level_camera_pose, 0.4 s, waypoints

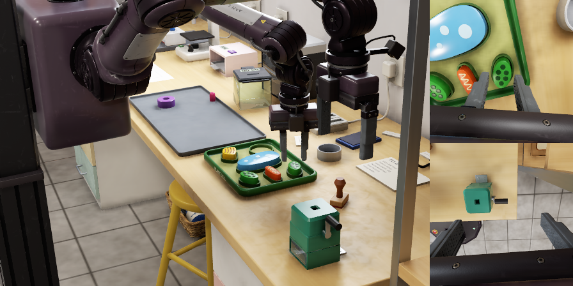R 198 450 1050, 0 100 0, 42 0 -91, 110. L 157 657 1449, 0 100 0, 100 0 3, 35. Base. Camera 713, -2 39 92, 100 4 0
R549612512500600500542500409110 L539664612500600500600500503035 B500500500

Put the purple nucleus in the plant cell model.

R549612513500600500542500409110 L518661645500600500599500512074
